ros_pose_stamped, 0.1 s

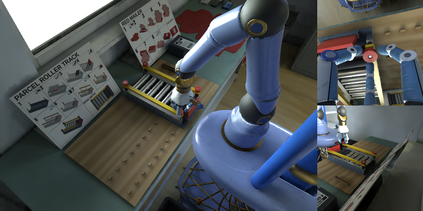R 324 26 122, 0 0 -100, 65 76 0, 37, tips 0 -27 146, 23 13 146, -23 13 146. Base. Camera 78 549 900, 35 -50 -79, -82 -57 0
pose: {position: {x: 0.3242, y: 0.0258, z: 0.1217}, orientation: {x: -0.349, y: -0.937, z: 0.001, w: 0.002}}
gripper: {position: 0.0370}
thumb: {thumb_x: 0.0000, thumb_y: -0.0266, thumb_z: 0.1462}
index: {index_x: 0.0227, index_y: 0.0131, index_z: 0.1460}
middle: {middle_x: -0.0231, middle_y: 0.0134, middle_z: 0.1464}
base: {forward: 0.0000, left: 0.0000, turn_left: 0.000}

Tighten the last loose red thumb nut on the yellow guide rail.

pose: {position: {x: 0.3242, y: 0.0259, z: 0.1215}, orientation: {x: -0.117, y: -0.993, z: 0.002, w: 0.002}}
gripper: {position: 0.0368}
thumb: {thumb_x: 0.0000, thumb_y: -0.0260, thumb_z: 0.1462}
index: {index_x: 0.0228, index_y: 0.0132, index_z: 0.1460}
middle: {middle_x: -0.0232, middle_y: 0.0134, middle_z: 0.1464}
base: {forward: 0.0001, left: 0.0000, turn_left: 0.000}
